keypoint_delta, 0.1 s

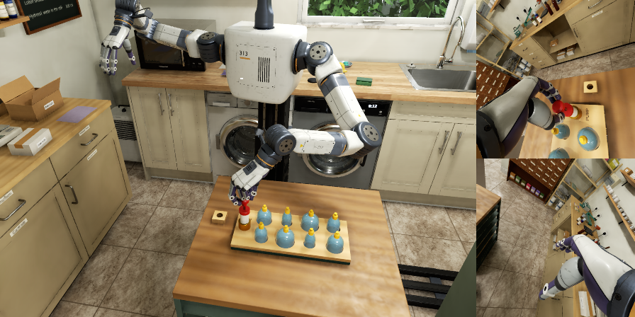R -427 385 1196, 0 100 0, -42 0 -91, 96, tips 15 -12 123, 21 106 124, 4 106 125, -13 107 122, -28 104 102. L 6 673 789, 0 100 0, 93 0 36, 26, tips 15 -25 124, 24 -66 125, 6 -66 126, -10 -42 56, -22 -41 51. Base. Camera 818, -1 55 83, 100 2 0

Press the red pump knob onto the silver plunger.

R500500500t500500500 L501497501512500504487500494t500508500i500491500m500490500r500502502l500501503 B500500500
